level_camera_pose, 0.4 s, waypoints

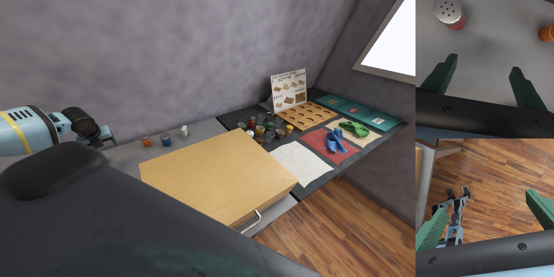R 564 210 88, 0 100 0, 90 0 -43, 110. L -479 473 450, -17 94 29, 85 -1 52, 75. Base. Head 26 43. Camera 1448, 0 68 73, 100 0 0
R641553272500600500590500457110 L380618362483594529585499552075 B500500500 E500500

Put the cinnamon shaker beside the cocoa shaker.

B507493494
